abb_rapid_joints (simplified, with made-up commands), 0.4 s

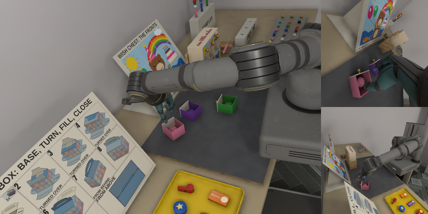R joints -67 72 -69 87 32 73 89, 474 88 84, -11 3 -99, -2 -100 -3, 25, tips 13 13 105, 13 65 105, 5 36 63. Torso joints 573. Base. Camera 119 723 677, 41 -68 -61, -91 -37 -19
MoveAbsJ [-67.4,71.5,-68.6,86.7,31.5,73.1,88.8], v10, fine, tool0;
g_MoveTo 24.8;
Set_thumb [12.5,13.4,104.6];
Set_index [12.7,65.3,105.4];
Set_middle [5.4,36.4,62.5];
Set_torso [572.6];
Set_base [0.0,0.0,0.0];

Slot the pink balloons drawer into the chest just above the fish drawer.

MoveAbsJ [-52.2,75.8,-65.7,67.8,33.7,92.1,98.9], v200, fine, tool0;
g_MoveTo 29.7;
Set_thumb [12.5,10.5,104.6];
Set_index [12.7,67.8,105.4];
Set_middle [5.4,36.4,62.2];
